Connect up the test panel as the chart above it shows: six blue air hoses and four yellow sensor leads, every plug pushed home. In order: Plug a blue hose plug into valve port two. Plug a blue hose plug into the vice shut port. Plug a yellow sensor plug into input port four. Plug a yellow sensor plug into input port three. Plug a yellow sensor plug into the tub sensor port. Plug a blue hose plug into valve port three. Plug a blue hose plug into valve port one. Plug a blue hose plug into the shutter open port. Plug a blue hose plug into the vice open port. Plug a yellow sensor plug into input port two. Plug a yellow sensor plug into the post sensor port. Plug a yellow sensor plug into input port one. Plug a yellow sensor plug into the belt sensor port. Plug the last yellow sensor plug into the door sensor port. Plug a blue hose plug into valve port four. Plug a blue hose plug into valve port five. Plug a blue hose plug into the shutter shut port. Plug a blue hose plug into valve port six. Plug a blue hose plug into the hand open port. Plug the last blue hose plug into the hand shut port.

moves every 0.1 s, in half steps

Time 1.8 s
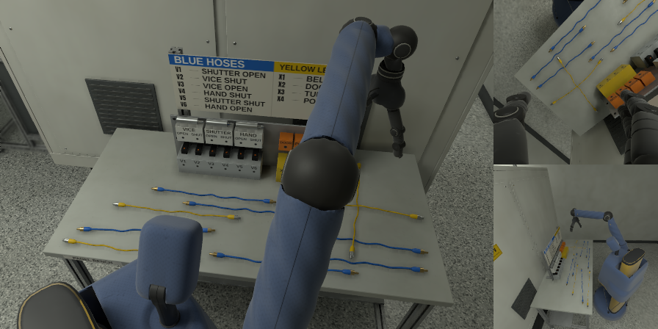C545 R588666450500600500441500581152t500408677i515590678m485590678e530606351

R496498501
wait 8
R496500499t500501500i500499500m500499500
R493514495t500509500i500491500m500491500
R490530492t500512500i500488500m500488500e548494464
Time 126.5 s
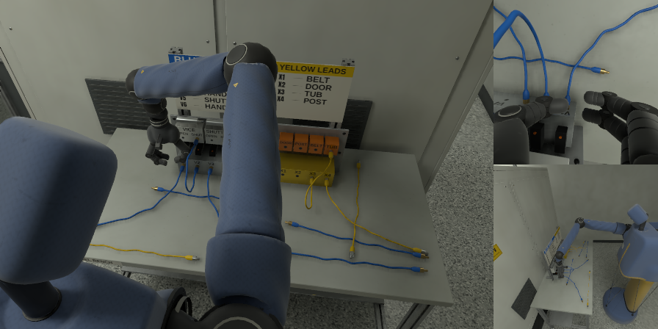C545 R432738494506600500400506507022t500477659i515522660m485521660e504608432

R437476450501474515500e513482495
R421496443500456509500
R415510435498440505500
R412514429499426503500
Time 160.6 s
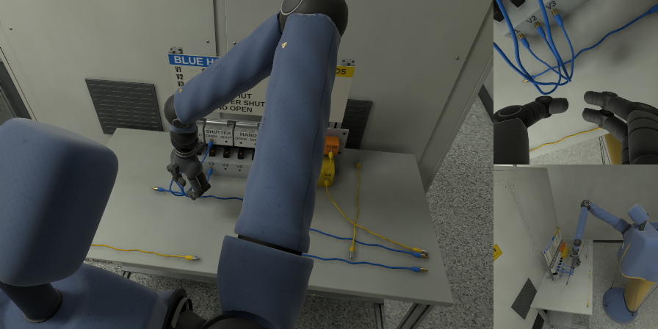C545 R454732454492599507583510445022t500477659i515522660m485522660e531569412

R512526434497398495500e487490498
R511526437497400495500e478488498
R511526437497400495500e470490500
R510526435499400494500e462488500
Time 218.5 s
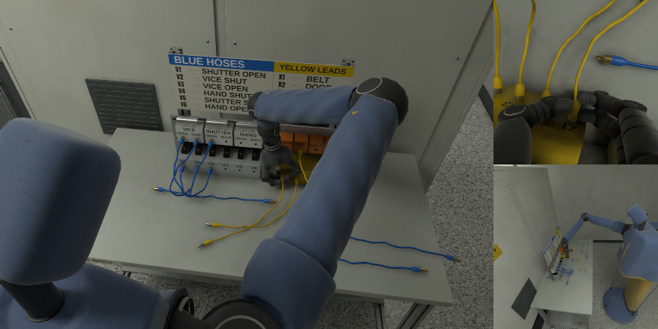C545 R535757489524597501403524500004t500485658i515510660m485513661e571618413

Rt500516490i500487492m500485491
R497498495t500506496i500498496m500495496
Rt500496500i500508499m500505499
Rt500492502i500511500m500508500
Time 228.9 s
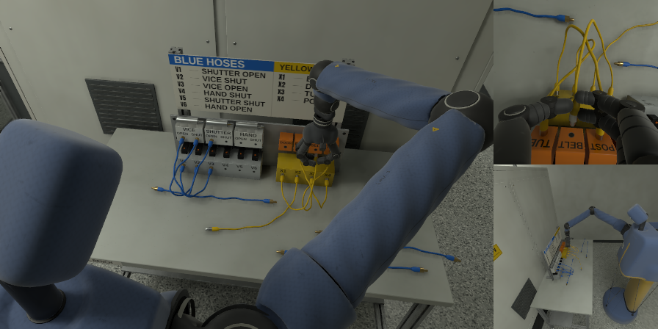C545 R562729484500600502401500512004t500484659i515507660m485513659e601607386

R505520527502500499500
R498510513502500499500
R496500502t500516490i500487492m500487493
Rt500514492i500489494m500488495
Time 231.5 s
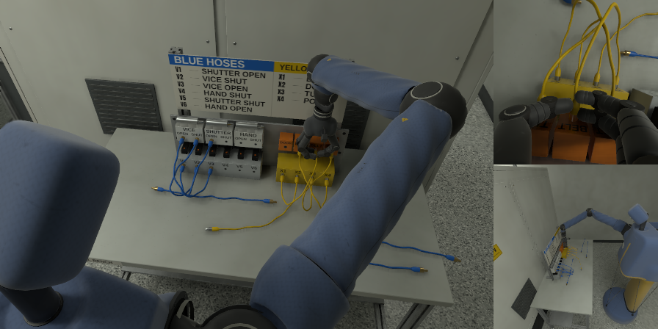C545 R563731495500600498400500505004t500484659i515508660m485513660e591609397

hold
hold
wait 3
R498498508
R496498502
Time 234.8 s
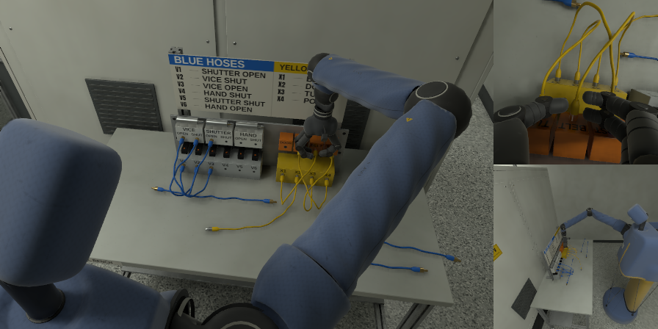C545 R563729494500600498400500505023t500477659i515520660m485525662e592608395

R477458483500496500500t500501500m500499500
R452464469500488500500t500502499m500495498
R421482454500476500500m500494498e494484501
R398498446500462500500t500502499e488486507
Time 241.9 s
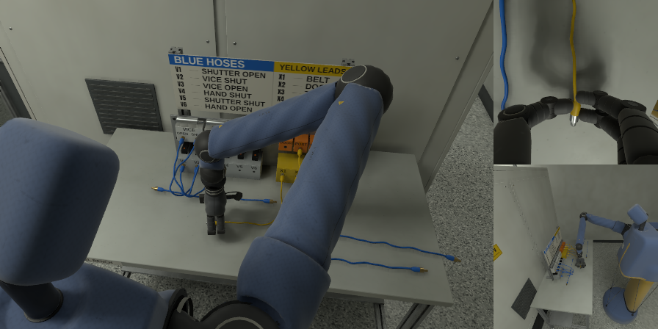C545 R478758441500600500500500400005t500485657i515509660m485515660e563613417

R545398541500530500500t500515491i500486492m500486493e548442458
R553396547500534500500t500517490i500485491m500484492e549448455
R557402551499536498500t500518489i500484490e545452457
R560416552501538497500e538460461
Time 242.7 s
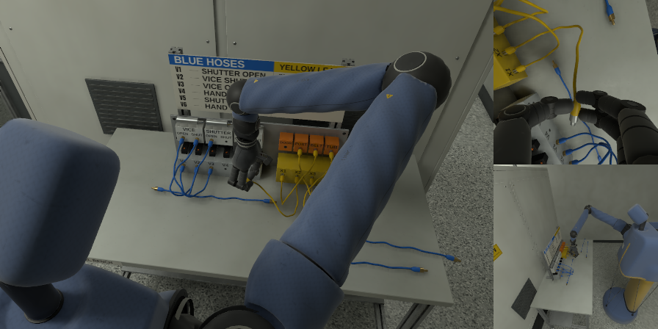C545 R505729463504600505437506423004t500485657i515508660m485515660e580596401

R572480557512580489500
R571482555510580485500
R572484557508582485500e480506518
R572486557508580485500e471504522
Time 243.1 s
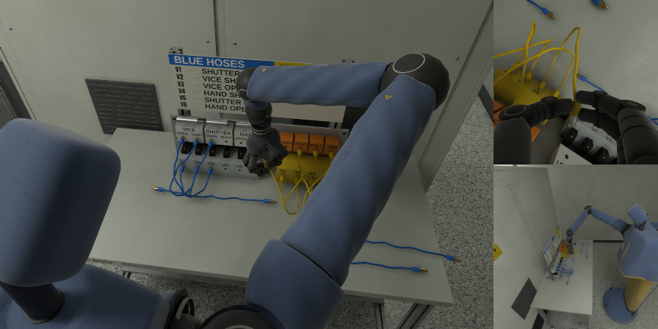C545 R522726475516599505405516473004t500485657i515508660m485514660e580597401

R570488558505572484500e462506530
R563494553504558486500e451492531
R548510547501538490500e454496529
R528524539502518495500e467516527
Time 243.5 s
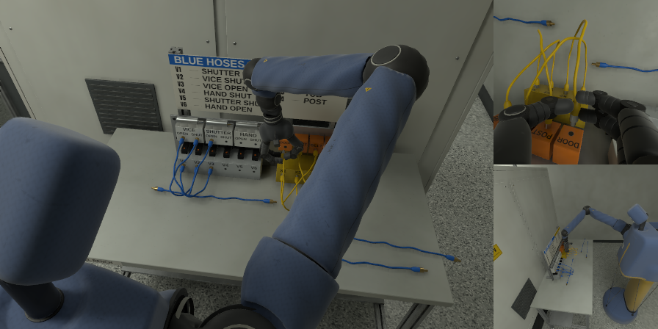C545 R534727486524597499403524509004t500485657i515508660m485514660e572596407

R512528530
R506520524
R500508513
hold
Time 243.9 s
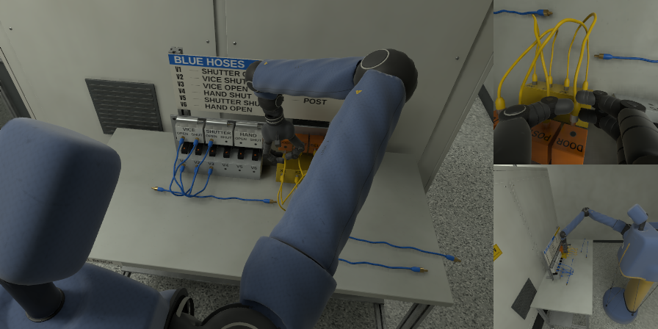C545 R536731491524597499403524510004t500485657i515508660m485515660e569600410

hold
R496496497502500499500
hold
hold
hold
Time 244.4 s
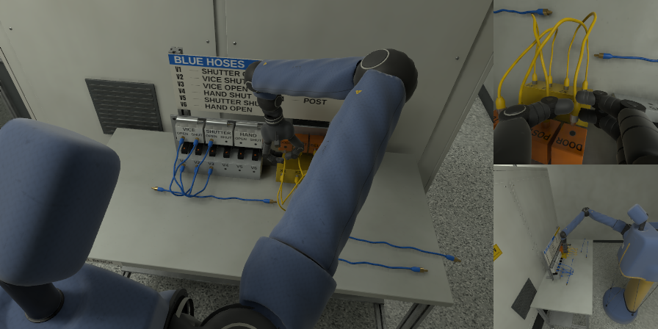C545 R535731491525597500404525510004t500485657i515508660m485515660e569599410

R501496511496494500500
R505496522491488500500
R502498521494490501500
R499498512
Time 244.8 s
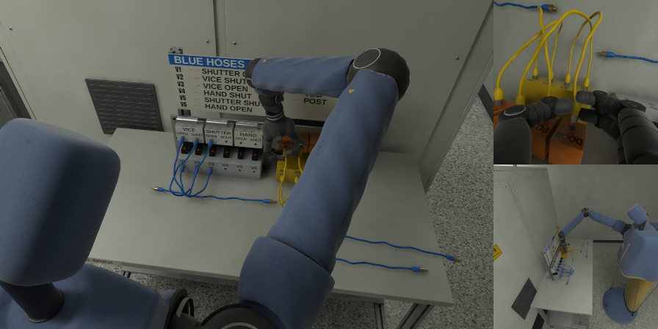C545 R536731494524597497403524503004t500485657i515508660m485515660e566600412

R501496506
R499494507502500499500
R499496507
R499498507
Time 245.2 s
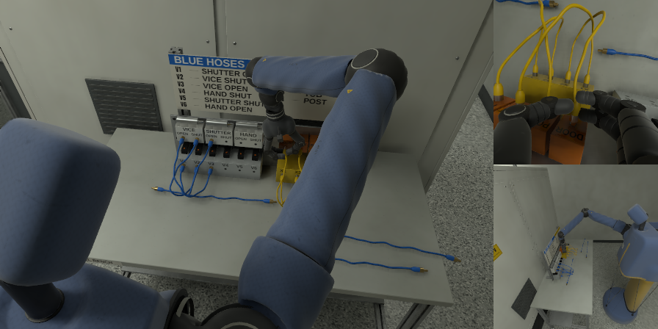C545 R537731496524597497403524503004t500485657i515509660m485515660e565601412

R498498505
hold
hold
hold
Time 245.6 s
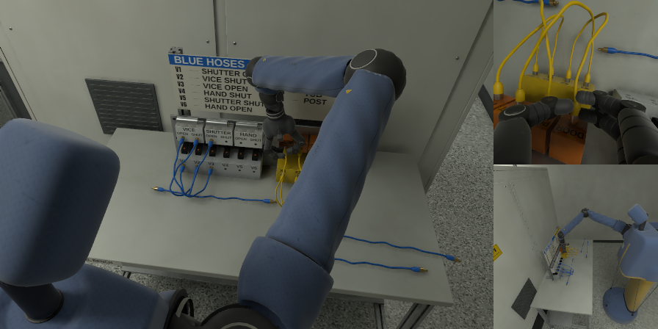C545 R537731497524597498403524503004t500485657i515509660m485515660e565601413

R499496507
R500498513
R501498518
R501496518
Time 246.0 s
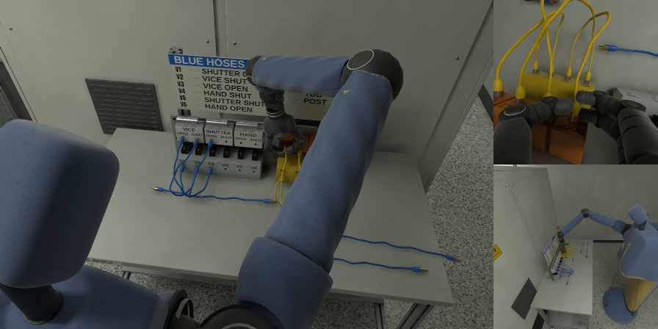C545 R537731498524597497403524503004t500485657i515509660m485515660e564602414

R500498513
R501498515
hold
hold
hold
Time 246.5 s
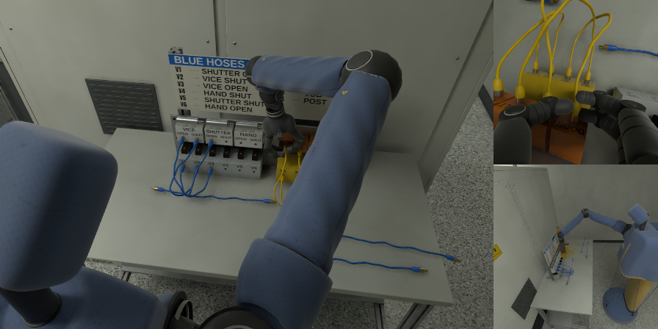C545 R537731498524597498403524503004t500485657i515509660m485515660e563602414

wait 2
R499496507
R498496501e495498503
R498498496
R498496492
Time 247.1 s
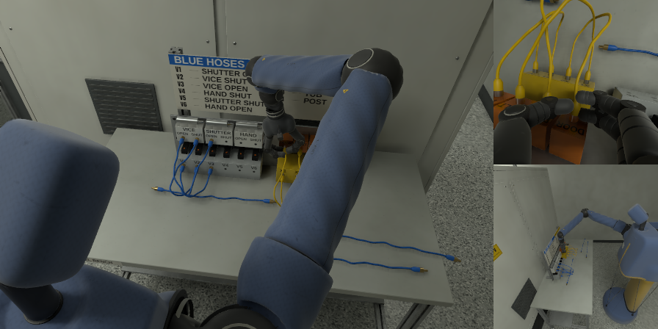C545 R537731498524597498403524503004t500485657i515509660m485514660e564601414

hold
hold
R496498493m500484491
R497498495t500512493i500491494m500489494
Rt500501499i500503498m500499498
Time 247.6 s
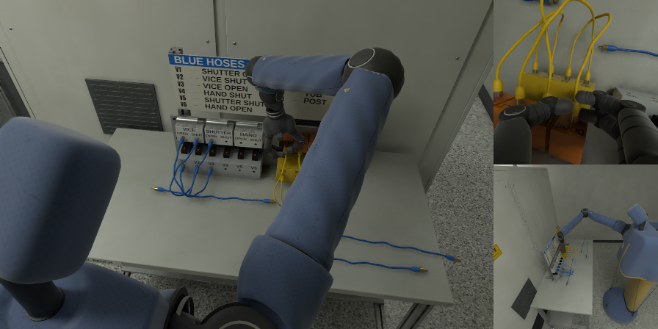C545 R537731498524597498403524503004t500485657i515509660m485515660e564601413

Rt500493502i500512500m500506500
Rt500491502i500513500m500507500
Rt500491502i500511500m500507501
Rt500496500i500505500m500504500
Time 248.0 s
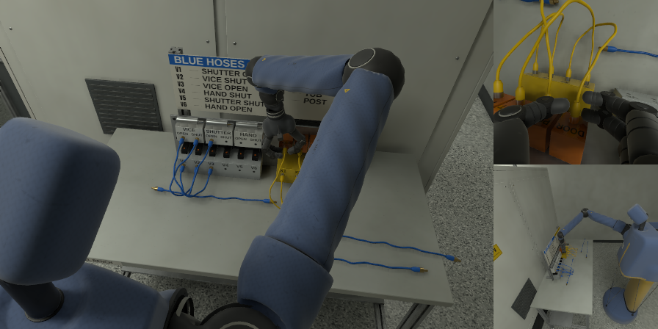C545 R537731497524597498403524503021t500477659i515521660m485521660e564601413

Ri500501500m500501500
hold
Rt500501500m500499500
R497496499i500499500
hold
R498496496
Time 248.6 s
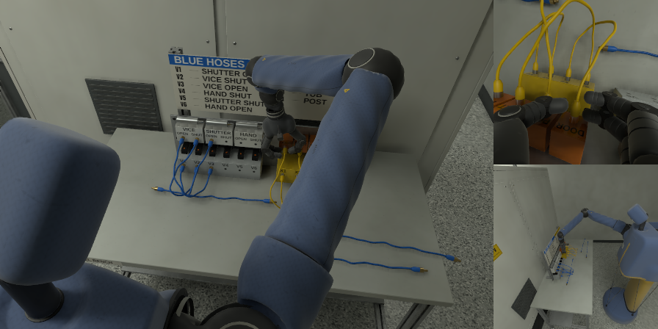C545 R537731498524597498403524503022t500477659i515522660m485521660e564601413

hold
R498494496
R496486497
R495476496
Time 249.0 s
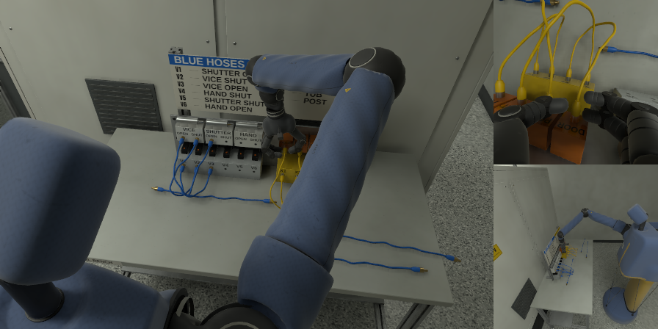C545 R537730497524597498403524503022t500477659i515522660m485521660e565600413

R493464488500504500500
R491458480500510500500
R484466466500530504500
R476480452502552508500e524508489
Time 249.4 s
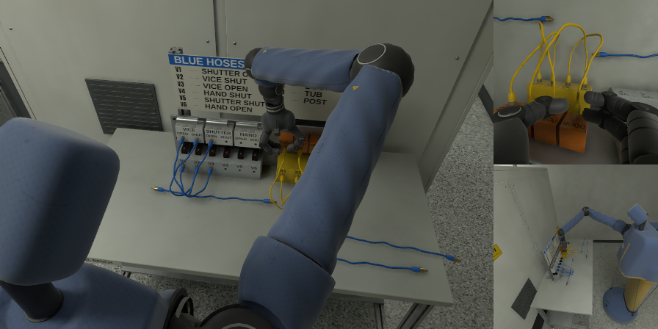C545 R534723492522598495404522518022t500477659i515522660m485521660e567597410

R475494445503572510500e537520484
R471498443504586512500e550532480
R474500448506590511500e559540475
R475500454507588510500e562542471
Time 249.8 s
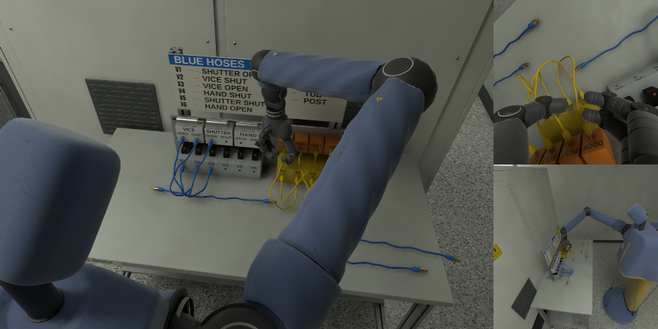C545 R529723481510599490431514571022t500477659i515522660m485521660e577601405

R475502459511588508500e560536468
R475504461511586508500e555534468
R474506469510576506500e540520474
R479512473509566504500e527504479
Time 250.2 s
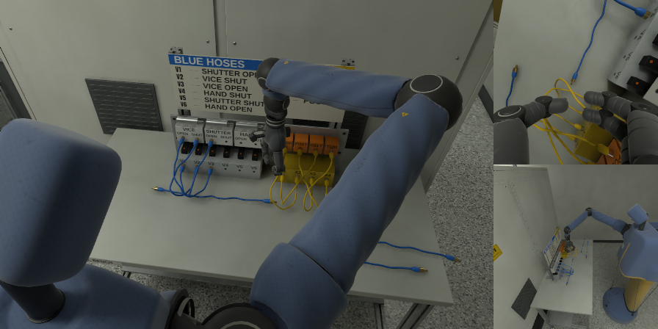C545 R524725474501600495483505598022t500477659i515522660m485521660e588606398

R481522478507550501500e517510489
R485532481504538500500e514528497
R488546486504526500500e511540503
R492560489503516501500e507538505
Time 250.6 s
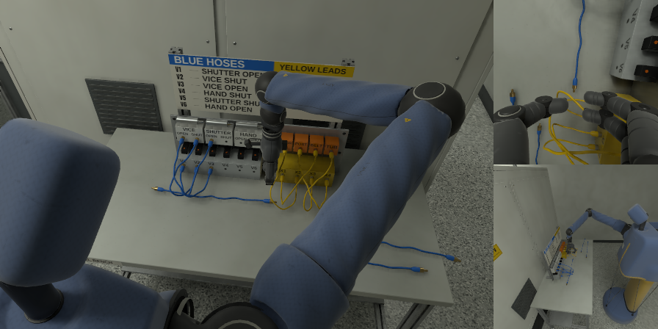C545 R521733471501600499509501600022t500477659i515522660m485521660e591610397

R493574492
R497584495
R498574496
R498552496e504554507
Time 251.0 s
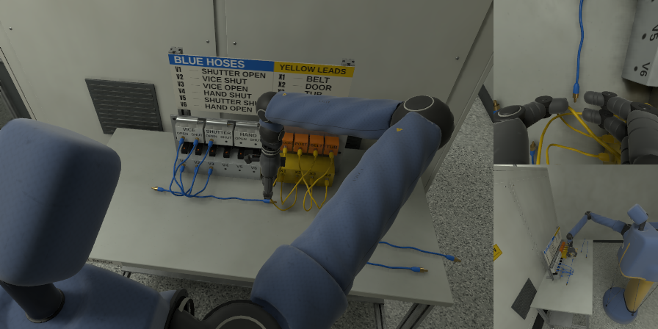C545 R521750470500600498510501599022t500477659i515522660m485521660e591620400

R496524497503502501500e504534503
R498508496e503518501
hold
hold
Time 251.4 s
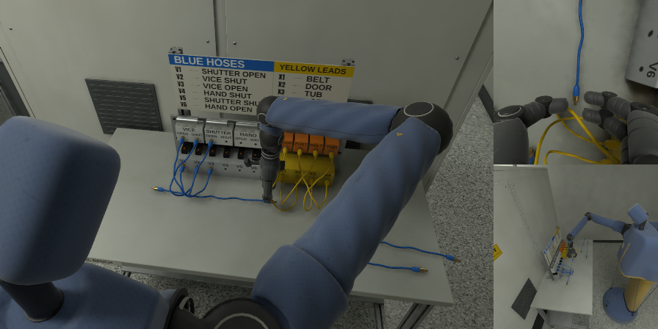C545 R521752470500600499511501599022t500477659i515522660m485521660e591624400

R497498499
R496508500
R495522498
R492540498502502499500
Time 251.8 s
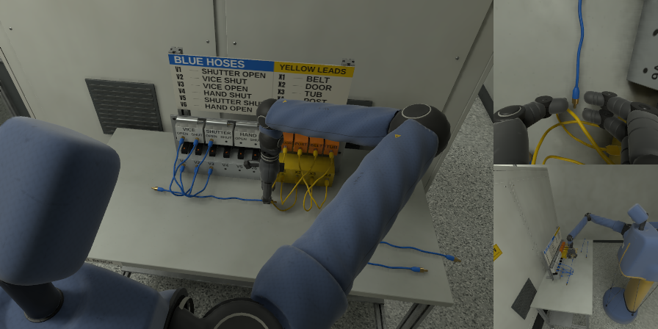C545 R520755470500600500511500599022t500477659i515522660m485521660e591625400

R490550499
R492546498
R495536498e491522509
R496526497
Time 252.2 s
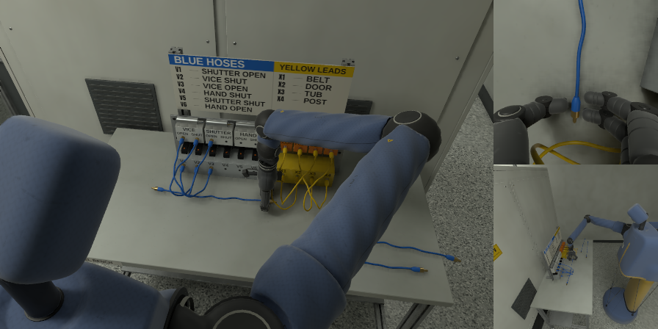C545 R519765470500600500512500599022t500477659i515522660m485521660e589631403

R499516498
hold
R499500498
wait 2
Rt500504500i500495500m500495500
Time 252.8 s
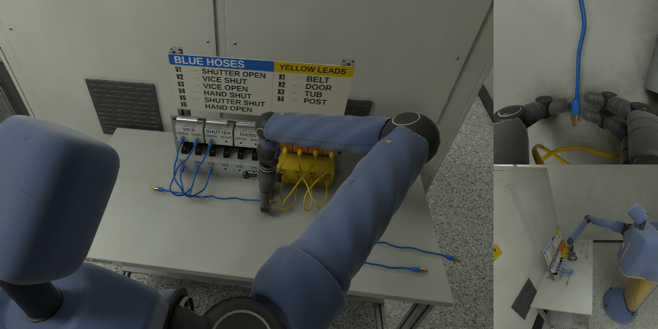C545 R519767470500600500512500599022t500477658i515521660m485521660e589632403

hold
Rt500504500
Rt500503500i500495500m500495500
Rt500503500i500496500m500495500
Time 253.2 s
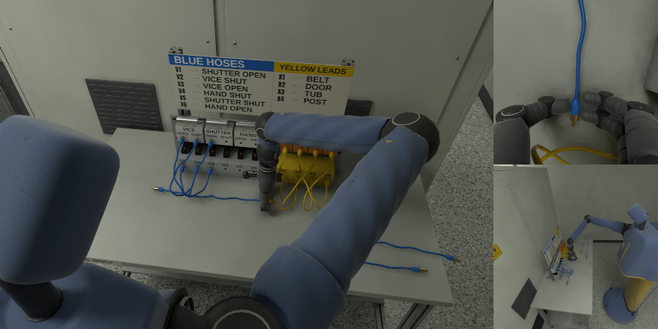C545 R519767471500600500512500599013t500481658i515516660m485517660e589632403

Rt500498500i500496500m500500501
Ri500496500m500501500
R498500496i500495500m500502500
hold
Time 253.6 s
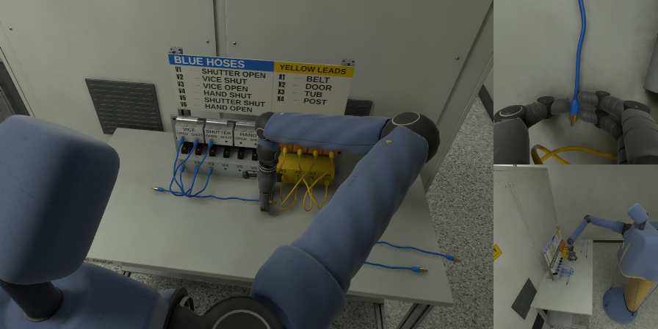C545 R519767471500600500512500599012t500480658i515512660m485515660e589632403

Ri500496501
Ri500496501
Rt500501500i500501500
Rt500509497i500495497m500494498
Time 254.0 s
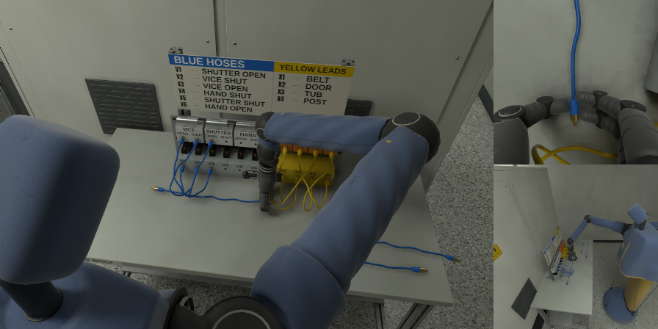C545 R519767471500600500512500599011t500479658i515509660m485517660e589632403

Rt500516492i500490493m500488494
Rt500520489i500485491m500484492
Rm500485492
Rt500516490i500486492m500486493
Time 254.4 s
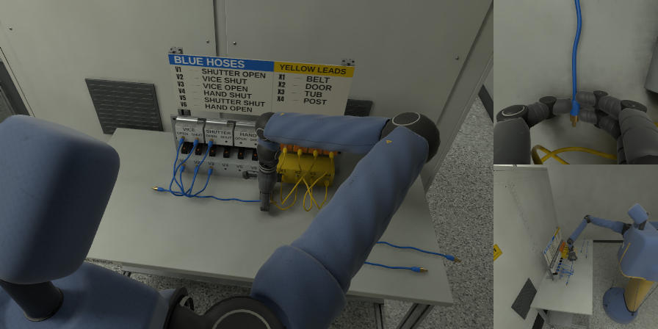C545 R519767470500600500512500599006t500483657i515509659m485514659e589633403

Rt500517490
Rt500514493i500488494m500488495
Rt500513493m500489495
hold
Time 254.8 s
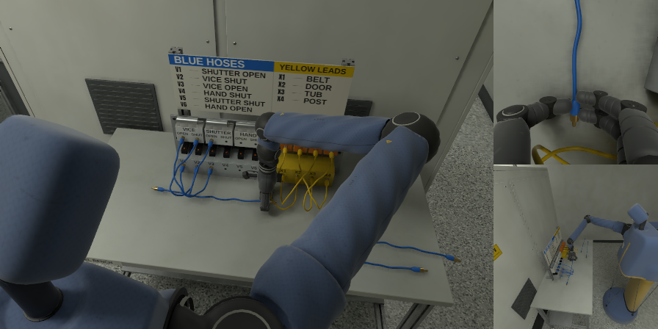C545 R519767470500600500512500599006t500483658i515509659m485514659e589632403

Rt500516491i500486492m500487493
Rt500517490i500485492m500485493
Rt500518489i500484491m500484492
hold
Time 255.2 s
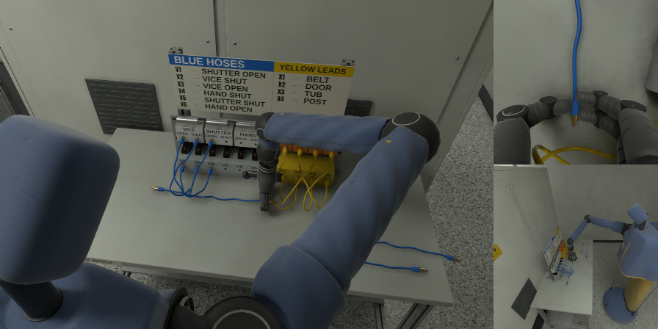C545 R519767470500600500512500599006t500483658i515509660m485514659e589632403

hold
R498488496
R498472496
R491454500500496500500t500517490i500485491m500485492
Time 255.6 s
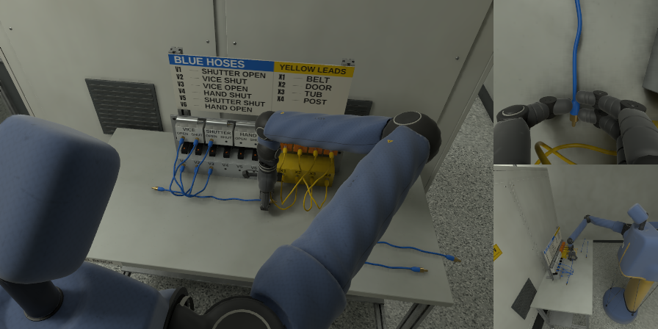C545 R519765470500600500512500599005t500483658i515509660m485514660e590631402

R479446502502486499500t500514492i500487493m500488494
R463450507504470500500t500513493i500488494m500489495e482470512
R454464511506452499500e478468514
R450478518511436499500t500516491i500486492m500487493e476476515
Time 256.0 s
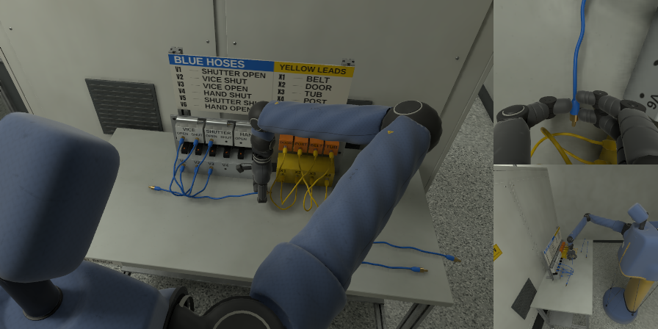C545 R513755472500600503491497600006t500483658i515509660m485514660e587624404

R448486521512422501500t500518490i500484491m500485492e480488513
R444484523514414504500t500519488i500483490m500484491e488484507
R444488523513410507500t500519488e491488505
R444490523512410509500e491490505
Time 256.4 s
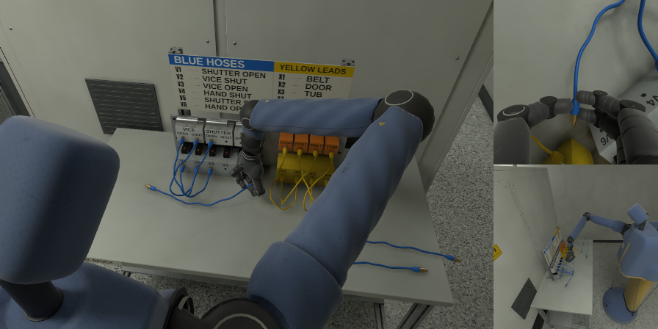C545 R502753477494599511435488575005t500484658i515509661m485514660e583620406

R444490526510412510500m500484491
R444490526508418511500
R445492528506428511500
R445502528503446510500e464508526
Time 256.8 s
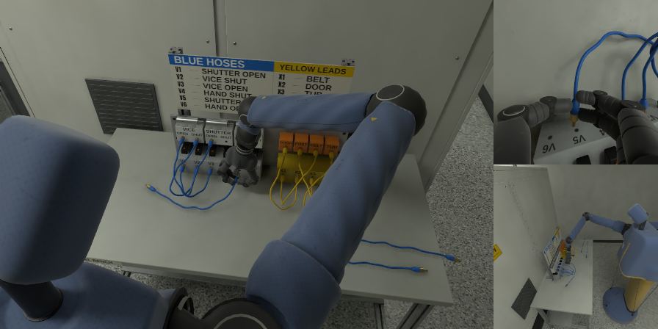C545 R490752483481598508405479525005t500484658i515509661m485514660e579619409

R445516528501468506500e455512531
R453522523501486502500
R463522516
R477512508
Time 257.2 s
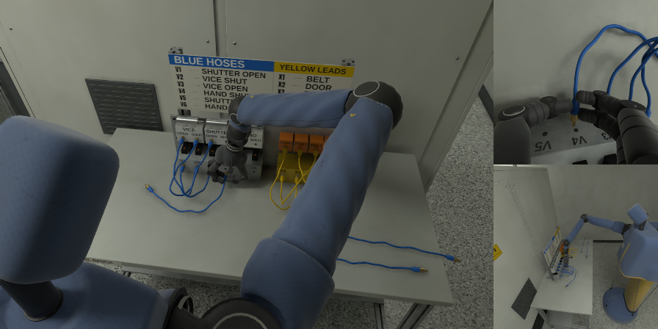C545 R480756488477597505403477510003t500485658i515508661m485513659e570621415

R492504502
hold
hold
hold
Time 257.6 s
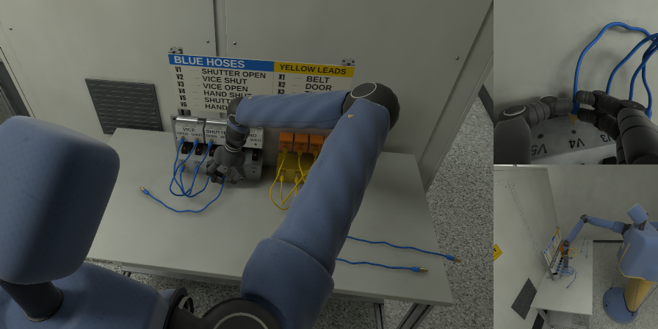C545 R479757489477597506403477510004t500485658i515508661m485513659e569622416

hold
hold
R497496499
hold
R496498497
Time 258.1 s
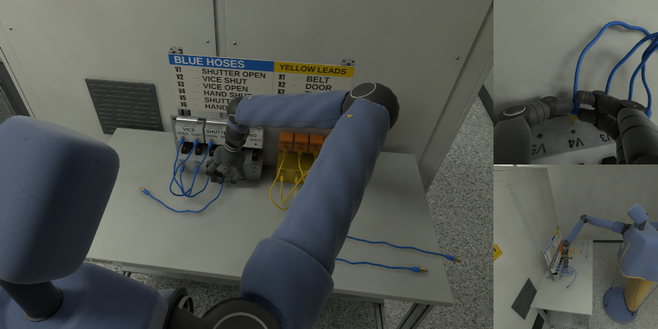C545 R479757489477597506403477510004t500485658i515508661m485513659e569622416

R496498497
hold
hold
R498492505503500501500
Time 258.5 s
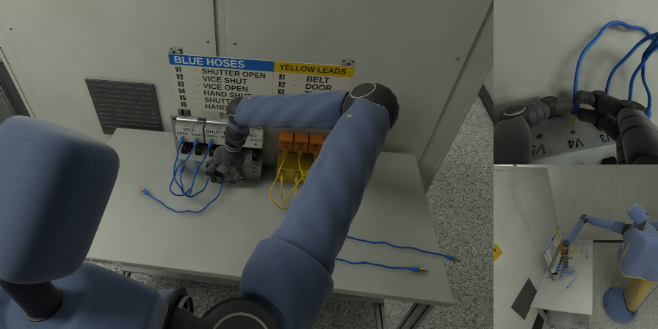C545 R479757489477597506403477510004t500484658i515508661m485513659e569622416

R499490514507498501500
R500492513
R500496509
R498496508t500516490i500485491m500486493
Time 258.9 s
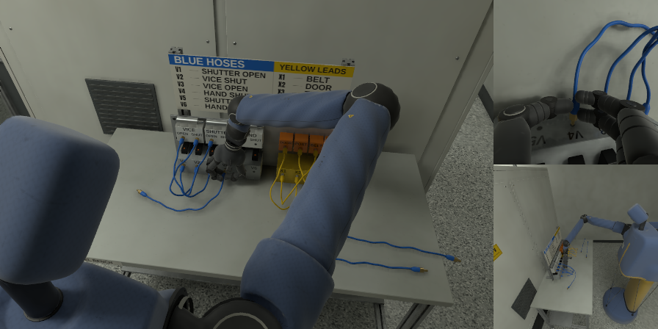C545 R479756492477597509403476509004t500485658i515508661m485513659e569622416

R498498508t500514493i500487493m500488495
R499498507t500514492
R499496507i500486492m500488494
R498496505t500517489i500484490m500486492
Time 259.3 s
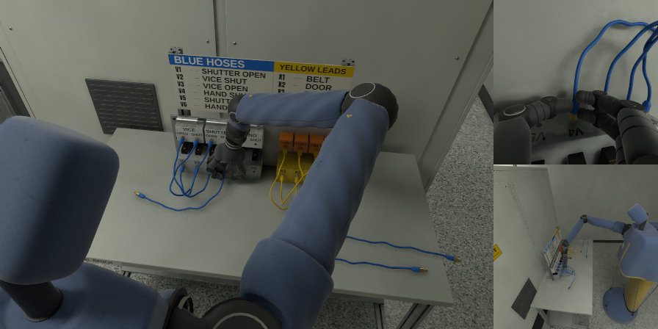C545 R480756493477597508403476509004t500484659i515508661m485513660e568623416

Rt500519488i500483489m500484491
Ri500482489
Rt500520488
hold
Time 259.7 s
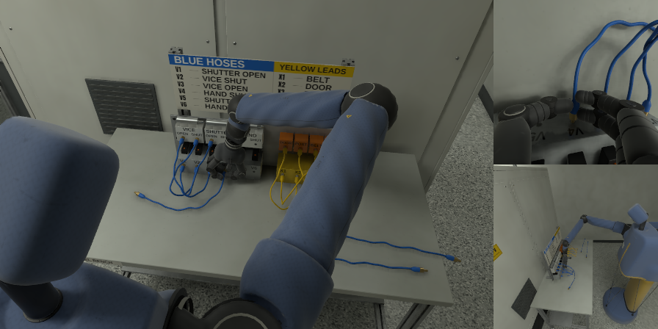C545 R479756494477597508403476509004t500484659i515508661m485513660e568623416

hold
hold
R499496510
R500496516
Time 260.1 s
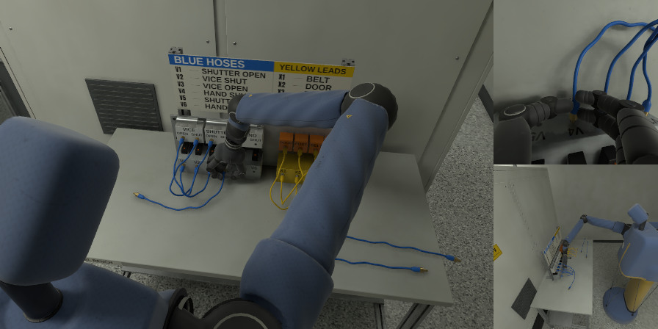C545 R480756494477597509403476509003t500485659i515508662m485513660e568623416

R500498516
R501496518
R501496522
R501498522
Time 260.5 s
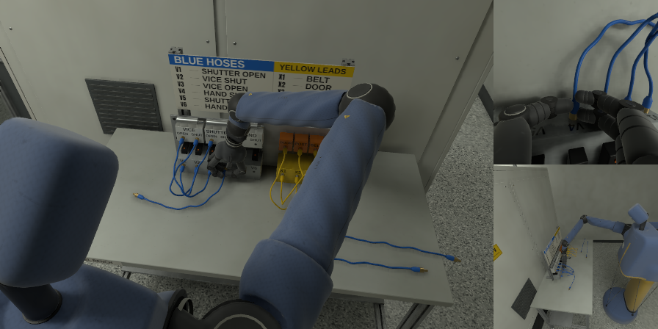C545 R480756496477597508403476509003t500485659i515508662m485513660e567623417

R501496518
hold
hold
hold
